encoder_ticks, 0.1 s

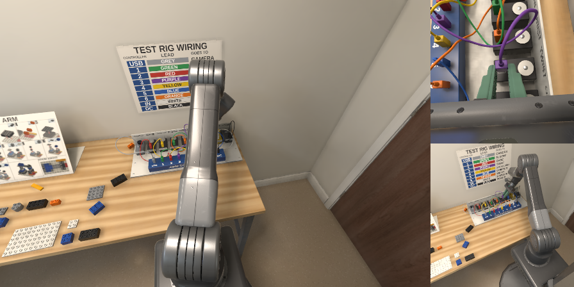R joints 16 66 53 38 77 -120, 670 -87 87, 1 63 -78, 100 -1 0, 16. Torso joints 530. Base. Head -12 44. Camera -87 -18 755, 70 -15 -70, -21 -98 0
2229,2796,2646,2484,2924,687,16,530,0,0,2048,1912,2549

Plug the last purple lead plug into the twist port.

2229,2799,2650,2485,2919,683,0,530,0,0,2048,1913,2548
